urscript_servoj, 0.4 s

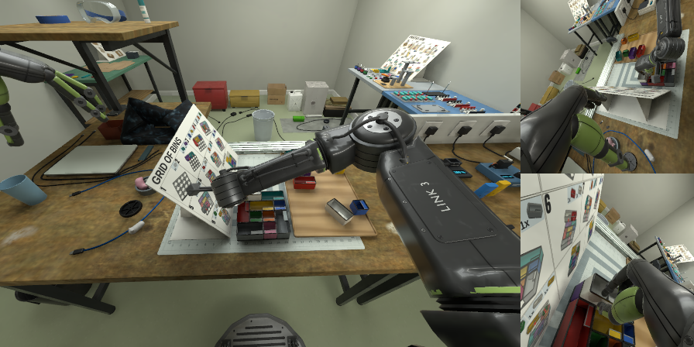R joints 99 4 -111 102 52 -88 110, 482 32 83, 15 -14 -98, 98 -10 16, 4, tips 15 32 124, 16 58 126, 7 44 67, -10 41 59, -22 40 54. L joints 96 67 -43 96 108 -105 -7, 397 337 387, 0 0 -100, -69 72 0, 96, tips 15 12 123, 21 -106 124, 4 -106 125, -13 -107 122, -28 -104 102. Torso joints 467. Base. Camera 106 0 540, 72 -3 -69, -4 -100 0
servoj([1.7336, 0.0625, -1.9443, 1.7863, 0.9012, -1.5364, 1.9139]) # right
rq_move(246) # right
set_thumb([0.015, 0.032, 0.124]) # right
set_index([0.016, 0.058, 0.126]) # right
set_middle([0.007, 0.044, 0.067]) # right
set_ring([-0.010, 0.041, 0.059]) # right
set_little([-0.022, 0.040, 0.054]) # right
servoj([1.6696, 1.1725, -0.7489, 1.6714, 1.8824, -1.8322, -0.1261]) # left
rq_move(0) # left
set_thumb([0.015, 0.012, 0.123]) # left
set_index([0.021, -0.106, 0.124]) # left
set_middle([0.004, -0.106, 0.125]) # left
set_ring([-0.013, -0.107, 0.122]) # left
set_little([-0.028, -0.104, 0.102]) # left
set_torso([0.467])
set_base([0.000, 0.000, 0.0000])

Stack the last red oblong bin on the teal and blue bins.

servoj([1.7952, 0.0957, -1.9111, 1.8120, 0.9568, -1.5414, 1.8823]) # right
set_thumb([0.015, 0.034, 0.124]) # right
set_index([0.016, 0.061, 0.126]) # right
set_middle([0.007, 0.043, 0.073]) # right
set_ring([-0.010, 0.041, 0.062]) # right
set_little([-0.021, 0.039, 0.058]) # right
servoj([1.6665, 1.1742, -0.7491, 1.6744, 1.8825, -1.8292, -0.1263]) # left
set_torso([0.468])
set_base([0.000, 0.000, -0.0002])
